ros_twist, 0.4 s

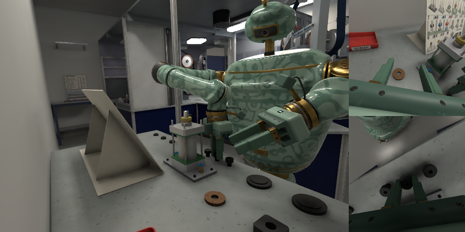R 395 -45 875, 1 0 -100, 39 92 1, 24. L 532 111 985, 60 -67 -44, -74 -67 0, 57. Base. Camera 893 317 1125, -64 -74 -18, -75 66 -5

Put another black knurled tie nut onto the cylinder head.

right_twist: {linear: {x: 0.003, y: -0.002, z: 0.172}, angular: {x: 0.00, y: 0.00, z: 0.05}}
right_gripper: {position: 0.000}
left_twist: {linear: {x: 0.000, y: 0.000, z: 0.000}, angular: {x: 0.00, y: 0.00, z: 0.00}}
left_gripper: {position: 0.057}
cmd_vel: {linear: {x: 0.000, y: 0.000}, angular: {z: 0.000}}
